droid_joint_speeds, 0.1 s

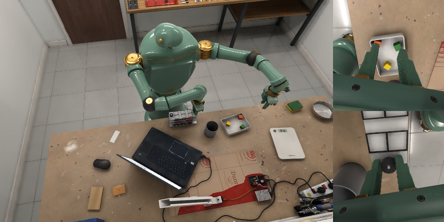R joints 96 -3 -81 91 -142 124 136, 436 88 881, 0 0 -100, -100 -6 0, 23. L joints 107 62 -73 73 139 -139 -44, 553 484 980, 0 0 -100, 95 -30 0, 31. Torso joints 209. Base. Camera 1082 -277 2036, -51 13 -85, 25 97 0

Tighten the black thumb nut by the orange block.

[-0.18, -0.06, 0.19, -0.02, -0.43, 0.36, 1.66, 1.00, 0.00, 0.00, 0.00, 0.01, 0.00, 0.00, 0.01, 0.72, 0.000, 0.000, 0.000, 0.00]
